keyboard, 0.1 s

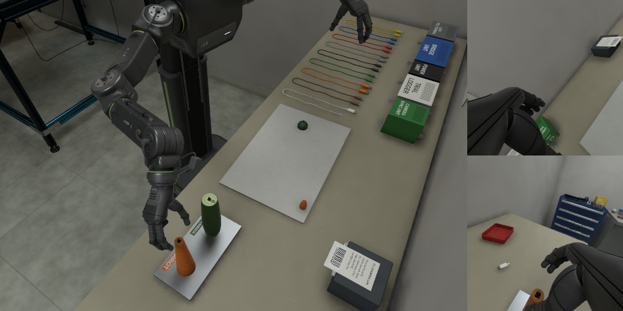R -124 635 339, 37 90 -24, -51 -2 -86, 55, tips 12 6 104, 20 73 105, 6 74 105, -8 34 55, -18 32 50. L 328 457 882, 0 100 0, -71 0 70, 81, tips 13 10 103, 18 -89 104, 3 -90 105, -11 -90 102, -24 -88 86. Base. Camera 828, 0 75 67, 100 0 0

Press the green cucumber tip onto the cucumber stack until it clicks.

R> d12 r4 w18 q3
